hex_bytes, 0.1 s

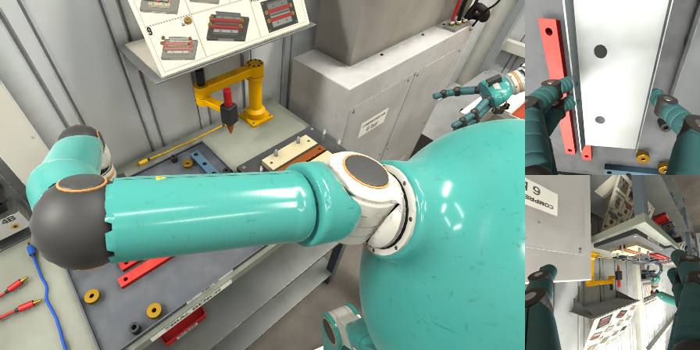R 525 531 728, -83 56 2, -2 0 -100, 126, tips 0 -75 146, 12 74 147, -12 74 147. L -312 611 402, 4 100 -5, -62 7 78, 81, tips 0 51 146, 12 -47 147, -12 -47 147. Base. Camera 683, 0 74 67, 100 0 0

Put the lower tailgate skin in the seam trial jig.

8008008008008008000008008008008008008008008008007A77E57E97EC7FB7FE797800800800800800800800800800800800800
